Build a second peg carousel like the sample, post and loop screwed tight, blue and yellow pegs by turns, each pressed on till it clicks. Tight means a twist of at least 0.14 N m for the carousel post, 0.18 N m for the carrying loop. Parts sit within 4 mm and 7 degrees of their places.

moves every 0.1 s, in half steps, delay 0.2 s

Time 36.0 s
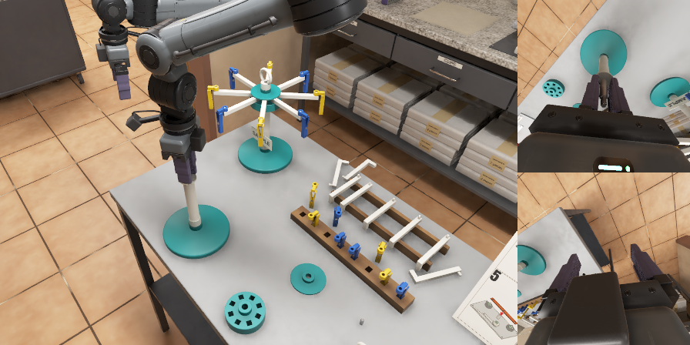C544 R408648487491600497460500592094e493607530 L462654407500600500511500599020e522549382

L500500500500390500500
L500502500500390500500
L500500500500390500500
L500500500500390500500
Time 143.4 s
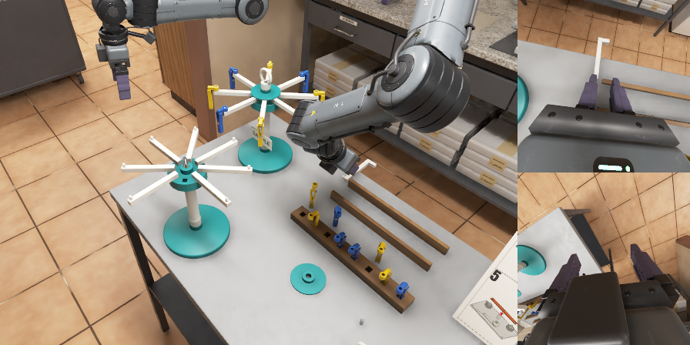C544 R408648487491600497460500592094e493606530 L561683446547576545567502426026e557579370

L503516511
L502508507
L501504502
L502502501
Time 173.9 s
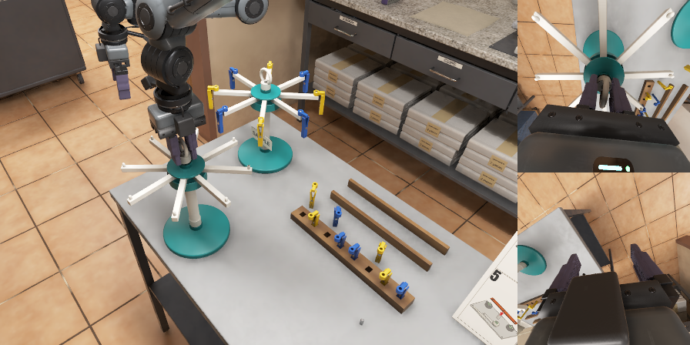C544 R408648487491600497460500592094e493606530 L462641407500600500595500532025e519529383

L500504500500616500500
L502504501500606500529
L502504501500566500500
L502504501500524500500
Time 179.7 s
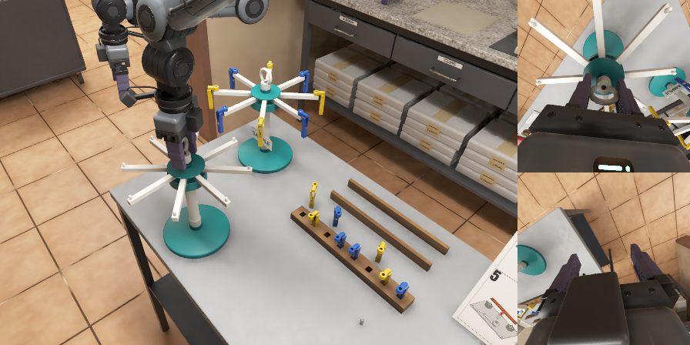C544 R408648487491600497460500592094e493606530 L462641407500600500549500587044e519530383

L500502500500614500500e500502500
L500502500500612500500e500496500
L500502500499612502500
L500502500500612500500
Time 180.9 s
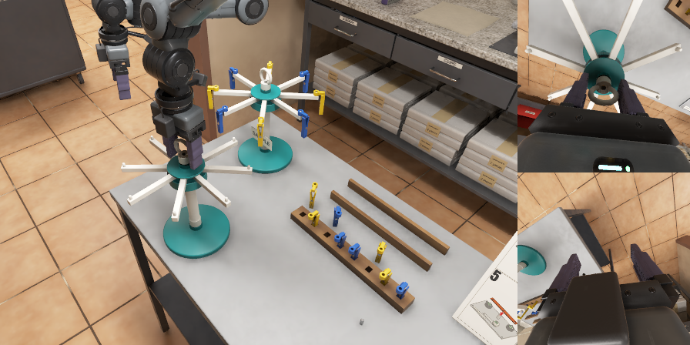C544 R408648487491600497460500592094e493607530 L462641407500600500585500447054e518526386

L500500500500388500500
L500500500500388500500
L500500500500388500500
L500500500500388500500
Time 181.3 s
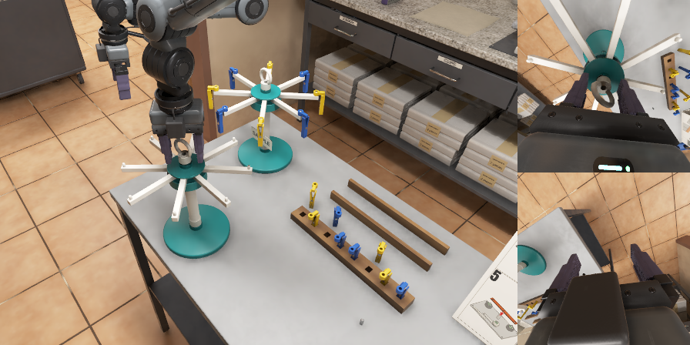C544 R408648487491600497460500592094e493607530 L462641407500600500597500526054e520533382

L500502500499388502500
L500502500499388502500
L500500500500388500500
L500500500500390500500e503522497
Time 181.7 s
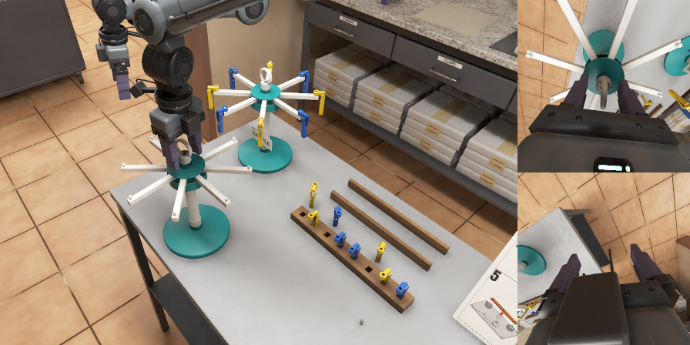C544 R408648487491600497460500592094e493607530 L463642407500600500544500590054e523539380

L499500502500390500500
L500500500500388500500
L498500499500388500500
L500500500500388500500e507518498
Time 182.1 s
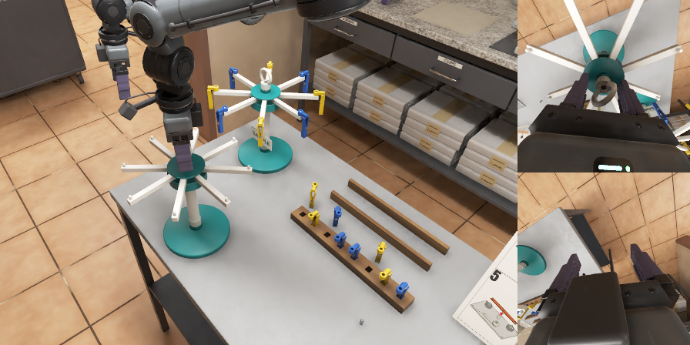C544 R408648487491600497460500592094e493607530 L462641407500600500462500592054e524545379

L502500501500388500500e502500499
L500500500500388500500
L500500500500390500500e500500500
L500502500500388500500e500496500
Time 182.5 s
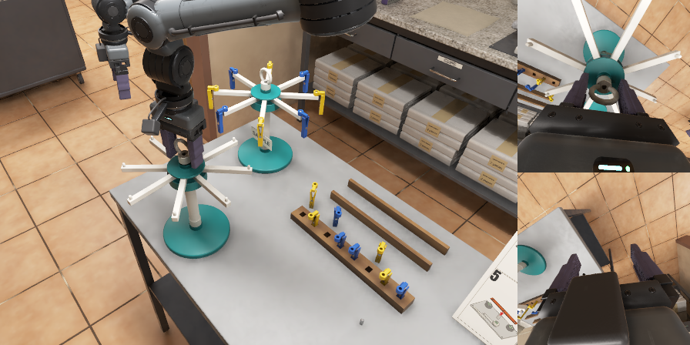C544 R408648487491600497460500592094e493606530 L463641407500600500409500541054e525546378

L498500501499388502500e498496501
L499500502500388500500e502504501
L500500500500396500460e498496501
L501502498500434500460
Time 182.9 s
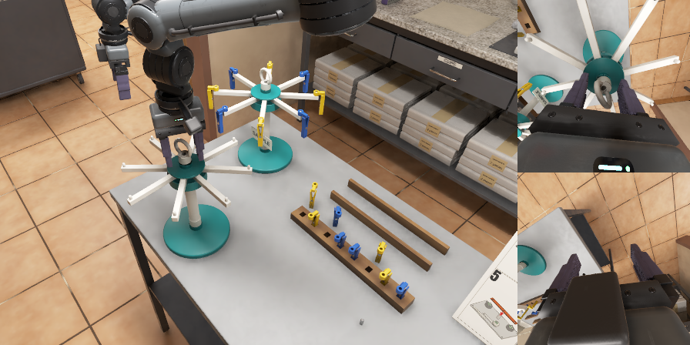C544 R408648487491600497460500592094e493606530 L462642407499600499414499449054e525547378

L500498500500474500460
L500498500
L500500500500498500500
L500500500500500500460
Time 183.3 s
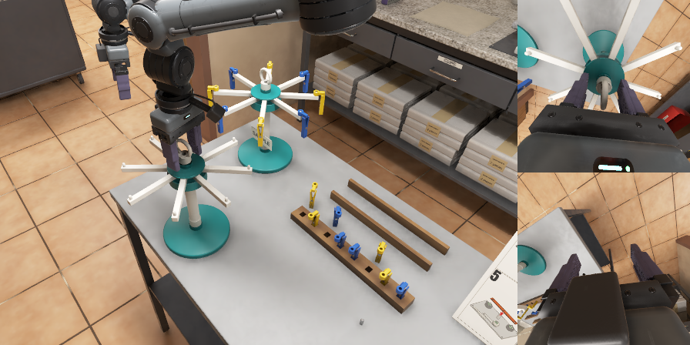C544 R408648487491600497460500592094e493607530 L462641407500600499441499419050e524546378

L500500500500500500472
hold
hold
L500500500500548500500
L500500500500596500500e493478502
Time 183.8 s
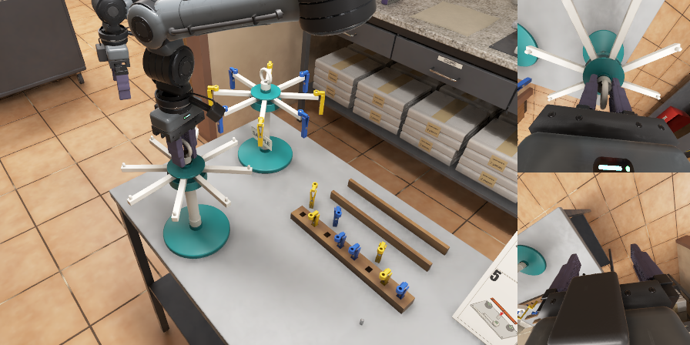C544 R408648487491600497460500592094e493607530 L462642407500600499442499419025e524547378

L500500500500612500500
L500500500500612500500
L500500500500612500500e492472506
L500500500500612500500
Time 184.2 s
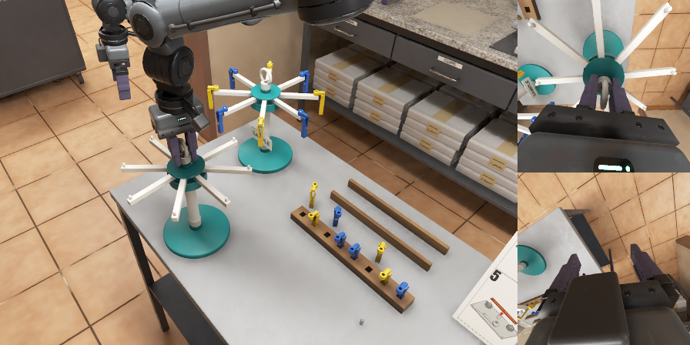C544 R408648487491600497460500592094e493607530 L462642407499600500407499463025e524543379

L500500500500612500500
L500500500500612500500e491470510
L500500500498612499500
L500500500498612499500
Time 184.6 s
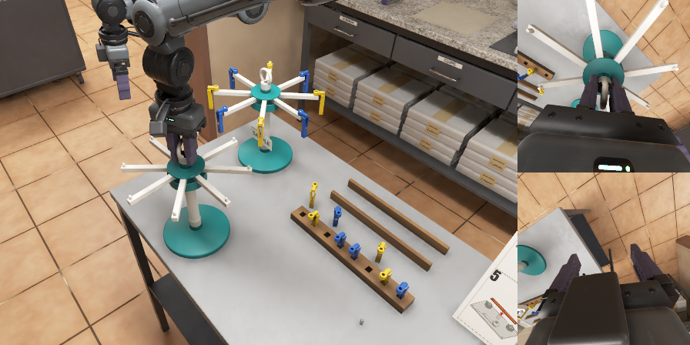C544 R408648487491600497460500592094e493606530 L462642407499600500416499555025e521535381

L500500500500614500500
L500500500500614500500e493480510
L500500500498612499500e496492505
L500500500498612499500e500496500
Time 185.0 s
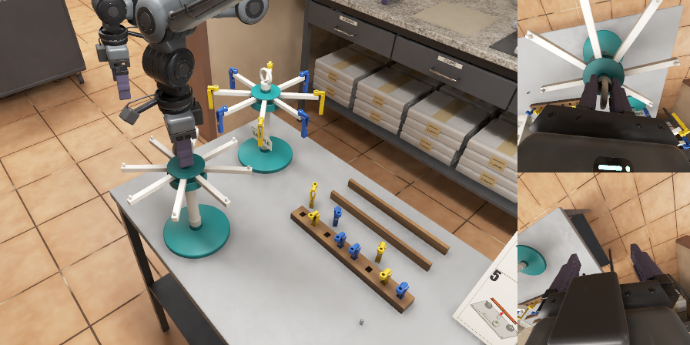C544 R408648487491600497460500592094e493606530 L462642407500600500487500599025e519530383

L500500500500612500500e500502500
L500500500500612500500e500498500
L500500500500612500500e500496500
L500500500500612500500e501500498
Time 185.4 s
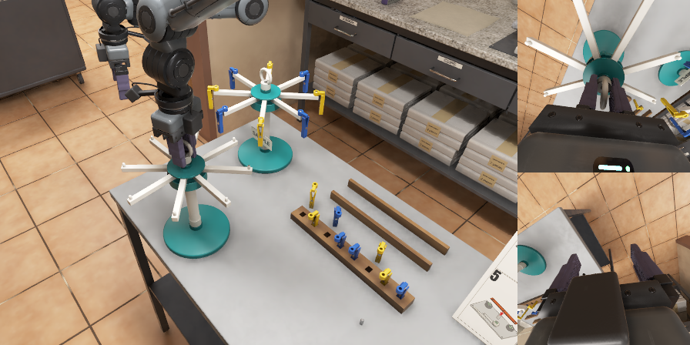C544 R408648487491600497460500592094e493607530 L462642407500600500566500575025e519530383

L500500500500614500500
L500500500500614500500
L500500500500612500500
L500500500500604500529
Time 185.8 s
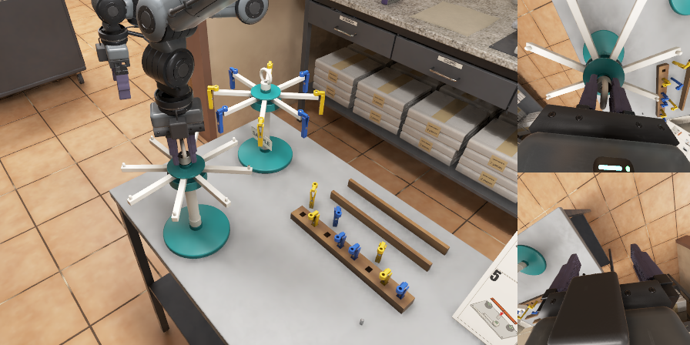C544 R408648487491600497460500592094e493606530 L462642407500600500600500509025e519529384

L500500500500566500500
hold
hold
hold
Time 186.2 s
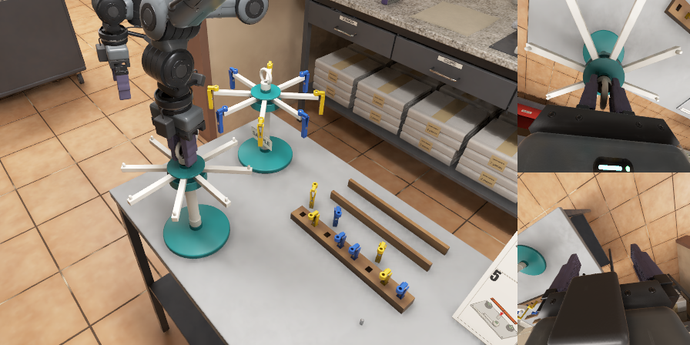C544 R408648487491600497460500592094e493606530 L462642407500600500581500441026e517524388

hold
L500500500499492502500
L500500500499454502500
L502500501500410500500
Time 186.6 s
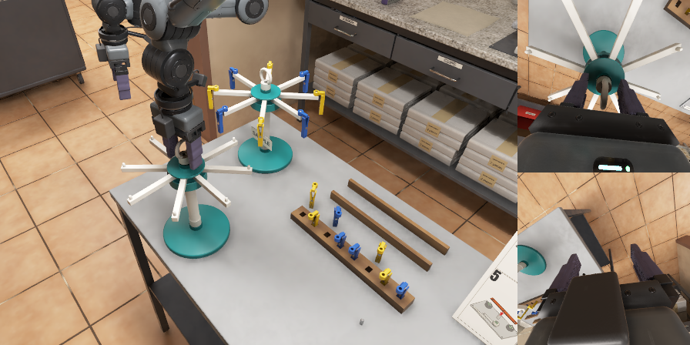C544 R408648487491600497460500592094e493606530 L462642407500600500582500442054e517524387

L500500500500392500500
L500502500500388500500
L500502500500388500500
L500500500500388500500
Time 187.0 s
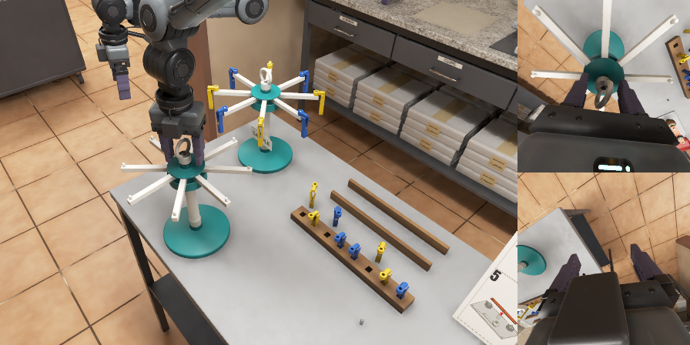C544 R408648487491600497460500592094e493606530 L462642407500600499600500504054e519530383

L500500500500388500500
L500500500500388500500
L500500500500388500500
L500500500500388500500
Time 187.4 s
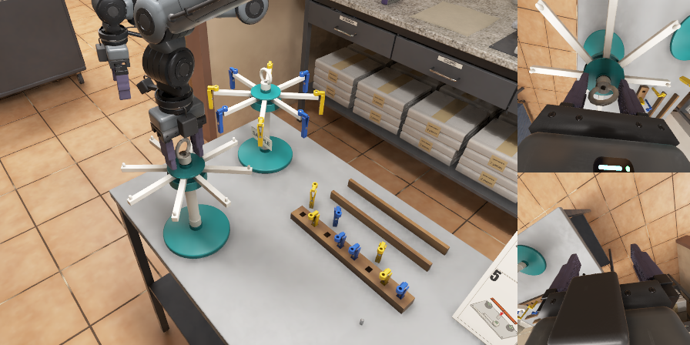C544 R408648487491600497460500592094e493606530 L462642407500600500570500571054e521535381

L500500500499388502500
L500500500499390502500
L500500500500388500500e507520496
L500500500500388500500
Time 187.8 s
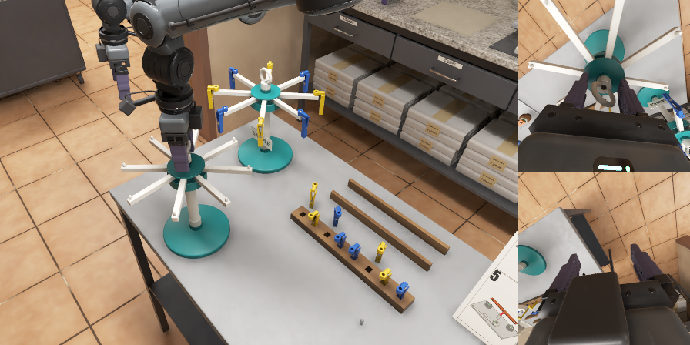C544 R408648487491600497460500592094e493606530 L463642407499600500482500598054e524543379

L498500499500388500500
L500502500502388501500e502512499
L499500502500388500500e500498500
L499500502500388500500e498496501
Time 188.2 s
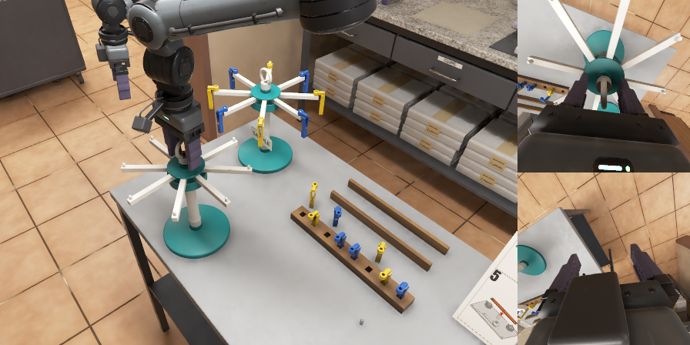C544 R408648487491600497460500592094e493606530 L462642407500600500420500560054e525547378

L500500500500390500500e500502500
L500498500500388500500e500500500
L500500500500388500500e502504501
L500500500500396500460e499502502
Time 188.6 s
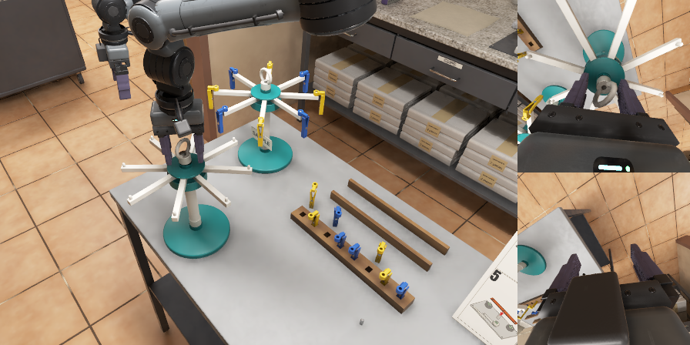C544 R408648487491600497460500592094e493607530 L462642407499600500405499469054e525547378

L500502500500432500460
L500500500500474500460
L500500500500494500460
L500500500500500500490
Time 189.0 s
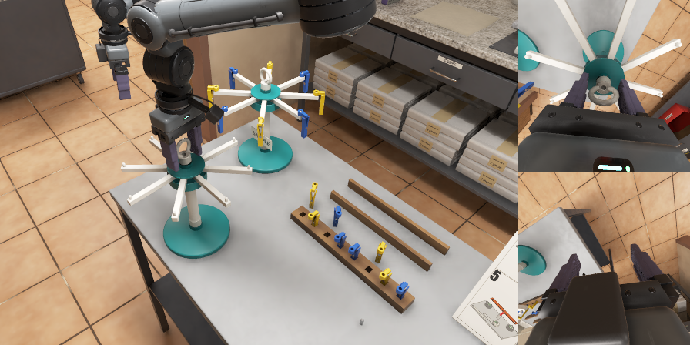C544 R408648487491600497460500592094e493606530 L462642407500600499441499419045e525548379

L500500500500502500490
L500500500500500500490
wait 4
L500500500500548500500e498484499
L500500500500596500500
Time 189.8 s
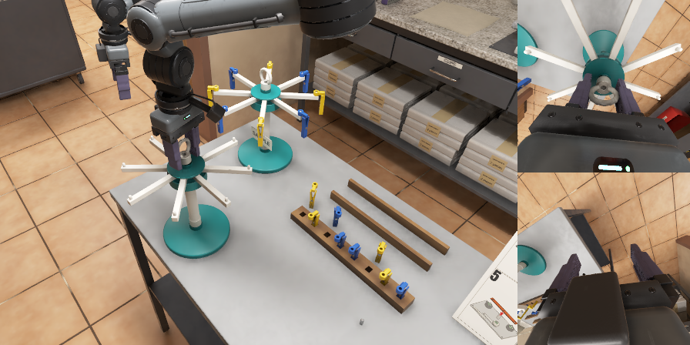C544 R408648487491600497460500592094e493606530 L462642407500600499442499419044e525548379

L500500500500612500500
L500500500500612500500
L500500500500612500500e494470505
L500500500500612500500
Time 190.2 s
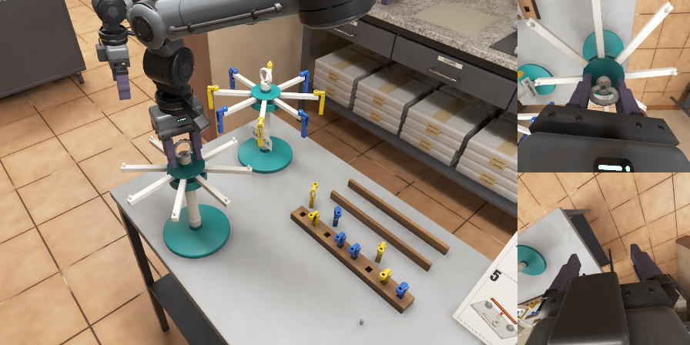C544 R408648487491600497460500592094e493606530 L462642407499600500407499463044e524544379

L500500500498612499500
L500500500498612499500
L500500500500612500500e491470510
L502500501500612500500
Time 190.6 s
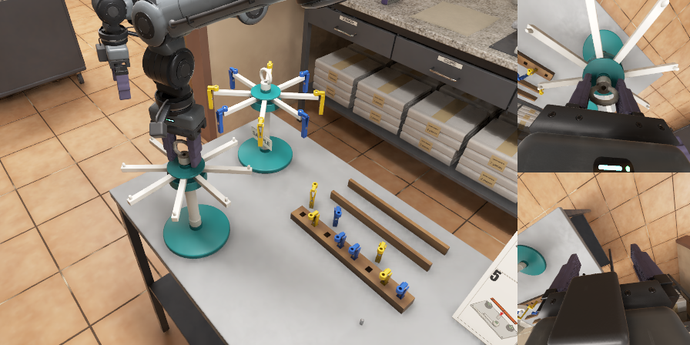C544 R408648487491600497460500592094e493607530 L462642407499600500411500546044e522538380

L500500500498614499500
L500500500498614499500
L500500500500612500500e493484510
L500500500498612499500e497496503
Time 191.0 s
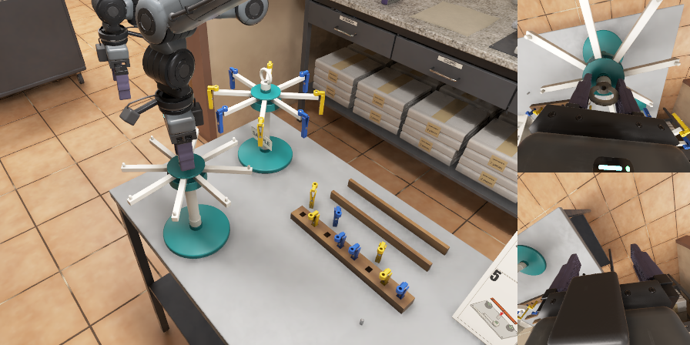C544 R408648487491600497460500592094e493607530 L462642407500600500488500599044e520531383

L500500500498612499500e501502498
L500500500500612500500e500500500
L500500500500612500500e501498498
L500500500500612500500e500498500
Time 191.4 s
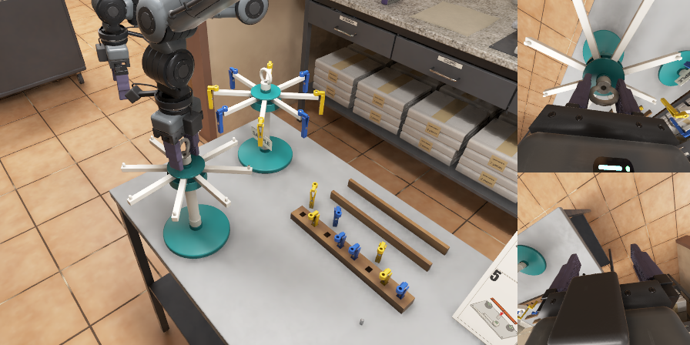C544 R408648487491600497460500592094e493607530 L462642407500600500567500575044e519530383

L500500500500612500500e500496500
L500500500499614502500
L500500500500614500500
L500500500500604500515
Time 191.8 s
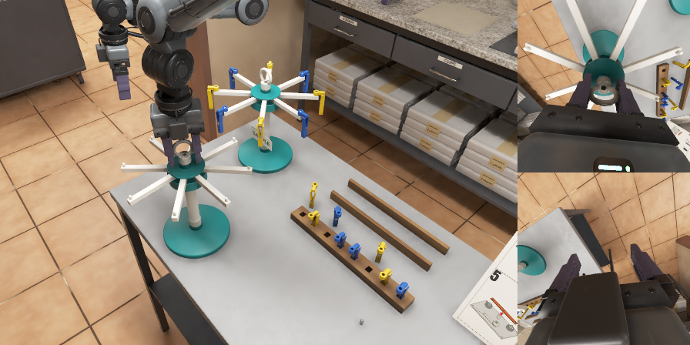C544 R408648487491600497460500592094e493607530 L462642407500600500600500509044e519530384

L500500500499564502510
L500500500499522502500
L500500500500504500500
hold
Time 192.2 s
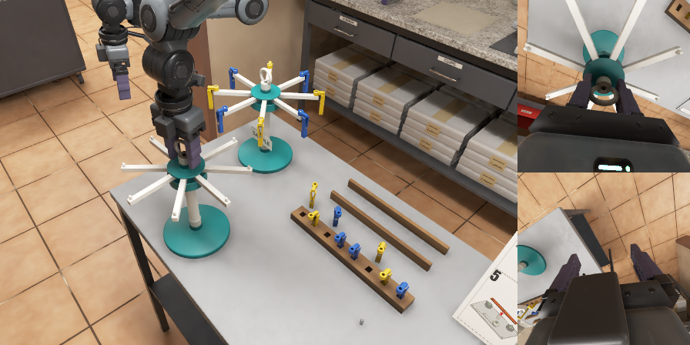C544 R408648487491600497460500592094e493607530 L462642407500600500581500442045e517525387

hold
L500500500500492500500
L500500500500452500500
L500500500500410500500
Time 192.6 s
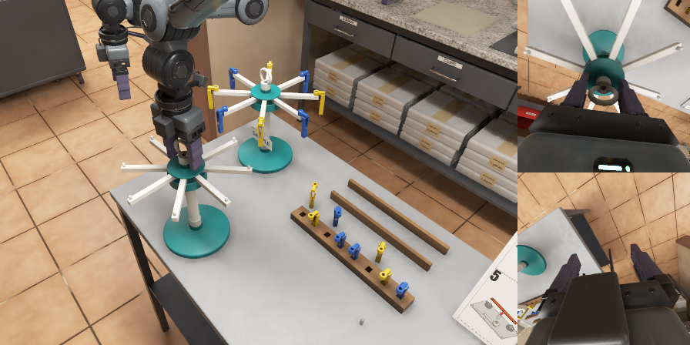C544 R408648487491600497460500592094e493607530 L462642407500600500581500442054e517525387

L500500500499392502500
L500500500499388502500
L500500500500388500500
L500500500500388500500
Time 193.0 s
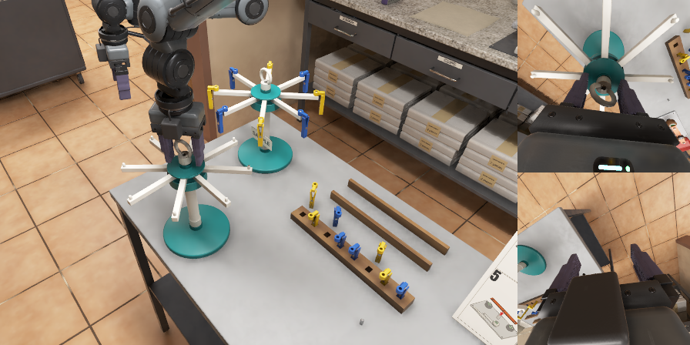C544 R408648487491600497460500592094e493607530 L462642407500600500600500493054e519530384

L500500500500388500500
L500500500500388500500
L498500499500388500500
L500502500500388500500
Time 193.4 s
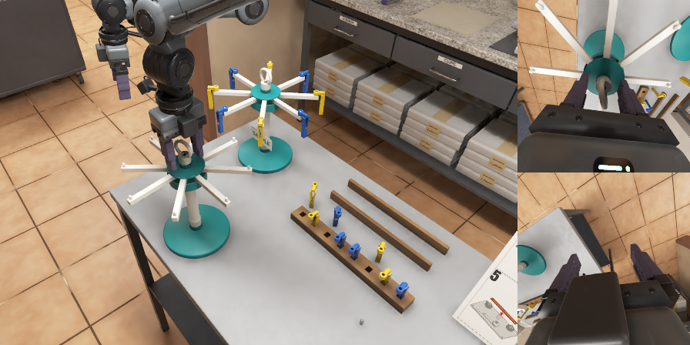C544 R408648487491600497460500592094e493607530 L463642407500600500562500578054e522538380

L500502500500390500500e510518495
L500500500500388500500
L498498499500388500500
L500500500500388500500
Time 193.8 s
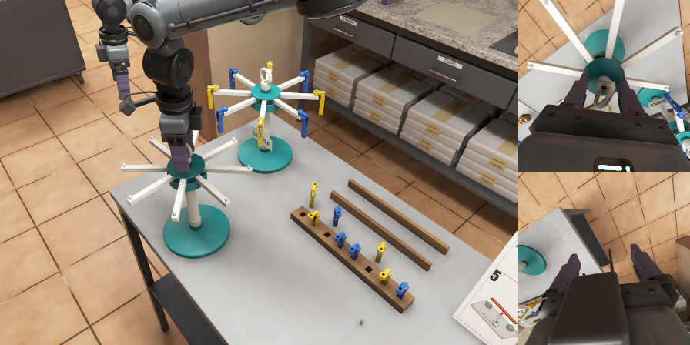C544 R408648487491600497460500592094e493606530 L462642407500600500482500598054e523543379

L500500500500388500500
L502502501500388500500e502506499
L500502500500388500500
L498498501500390500500e498496501
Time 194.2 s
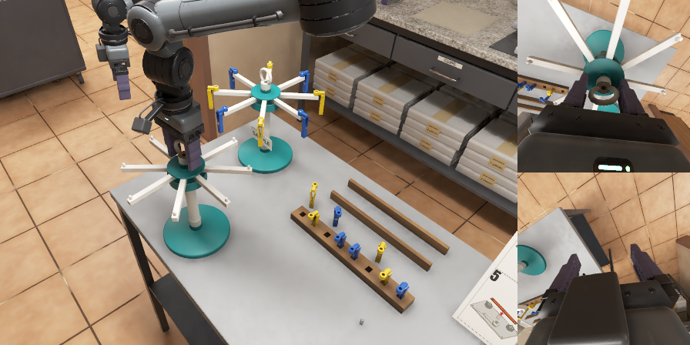C544 R408648487491600497460500592094e493606530 L462642407500600500414500551054e525547378

L502500501500390500500
L500498500500388500500e500496500
L502502501500388500500
L498500501500396500460e495490503
